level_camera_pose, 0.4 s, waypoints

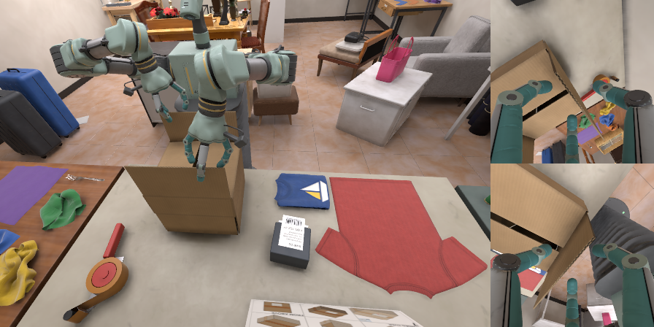R -280 393 663, 17 99 0, 8 -1 100, 69, tips 0 -43 147, 37 21 146, -37 21 146. L -133 397 391, -27 94 -19, -2 -20 -98, 69, tips 0 43 147, 37 -21 147, -37 -21 147. Base. Camera 1561, -5 71 70, 100 7 0
R430598416517599500508499600069t500500500i500500500m500500500 L467599348473594481498480402069t500500500i500500500m500500500 B500500500

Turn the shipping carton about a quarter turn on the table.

R431607415517599500508499600069t500501500 L465607347473594481498480402069t500500499i501500500m499500500
